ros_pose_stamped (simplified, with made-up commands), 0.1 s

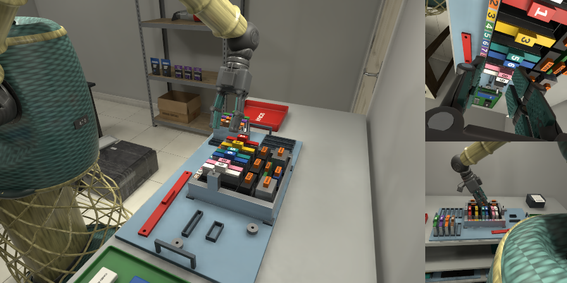R 654 13 1054, -10 -49 -87, 98 -19 0, 43. Base. Camera 784 -606 1372, -22 83 -51, 97 25 -1
pose: {position: {x: 0.6543, y: 0.0132, z: 1.0536}, orientation: {x: 0.745, y: 0.615, z: -0.200, w: 0.164}}
gripper: {position: 0.0428}
base: {forward: 0.0000, left: 0.0000, turn_left: 0.000}

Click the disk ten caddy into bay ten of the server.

pose: {position: {x: 0.6483, y: 0.0601, z: 1.0544}, orientation: {x: 0.746, y: 0.615, z: -0.199, w: 0.163}}
base: {forward: -0.0001, left: 0.0000, turn_left: 0.000}
